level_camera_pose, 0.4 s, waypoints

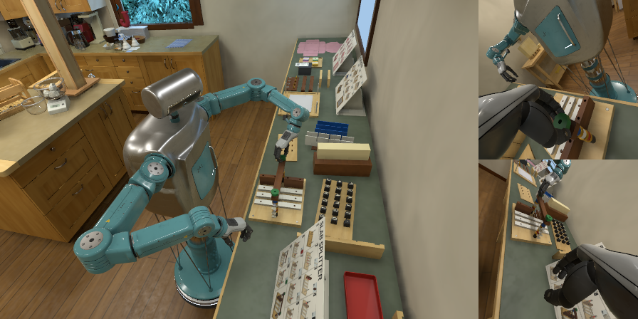R -84 819 562, 0 100 0, 87 0 50, 33, tips 15 23 124, 22 70 125, 4 71 125. L 130 851 1038, -2 100 0, 71 1 71, 26, tips 14 -26 124, 22 -68 125, 4 -67 125. Base. Camera 1893, -6 63 77, 100 9 0
R479705391500600500587500550033t500500500i500500500m500500500 L532713509498600500571501571026t500500500i500500500m500500500 B500500500

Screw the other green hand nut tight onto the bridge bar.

R479705391500600500587500550032i500499501 L533713510498600500599502512012t503482495i498515496m501505498
